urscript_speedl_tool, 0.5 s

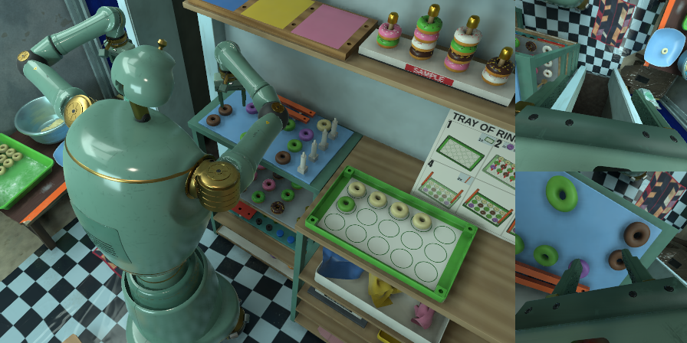R -122 1013 1159, 0 100 -1, -100 0 -4, 68. L -503 937 1258, 0 100 0, -83 0 56, 110. Base. Camera 1105, -3 77 64, 100 3 0

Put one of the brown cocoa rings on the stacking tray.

speedl(in_tool([-0.081, 0.068, 0.036, 0.00, 0.00, 0.00]), a=5) # right
rq_move(97) # right
speedl(in_tool([0.000, 0.000, 0.000, 0.00, 0.00, 0.00]), a=5) # left
rq_move(0) # left
set_base([0.000, 0.000, 0.000])
